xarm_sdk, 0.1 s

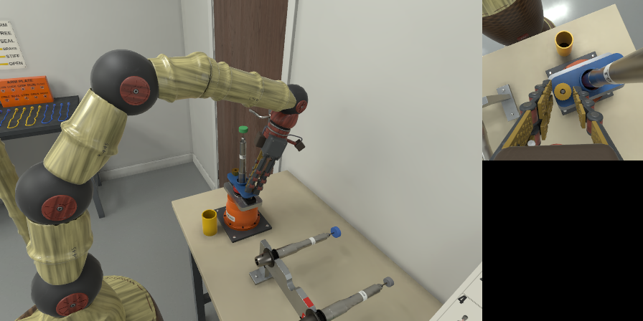R 543 57 1014, -31 15 -94, 44 90 0, 33. Camera 130 -501 1506, 47 72 -51, 84 -54 2
arm.set_servo_cartesian([543.5, 57.3, 1014.0, -179.8, -20.0, 153.6])
arm.set_gripper_position(214)

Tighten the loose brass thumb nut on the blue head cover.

arm.set_servo_cartesian([543.2, 58.0, 1013.6, -179.7, -20.0, 152.9])
arm.set_gripper_position(104)
